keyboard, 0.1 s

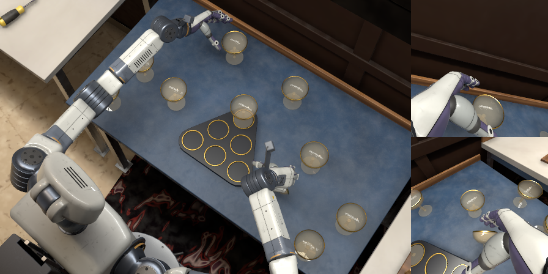R 130 1639 578, -23 81 55, 95 32 -7, 96, tips 15 -13 123, 21 105 124, 4 106 126, -13 107 122, -27 102 104. L -15 1652 1065, 76 60 -25, -31 0 -95, 96, tips 15 13 123, 21 -104 125, 4 -106 125, -13 -107 122, -28 -104 102. Base. Camera 2560, -4 92 38, 100 5 0

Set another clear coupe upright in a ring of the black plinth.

R> d2 f1 s1 k1 e1 j1
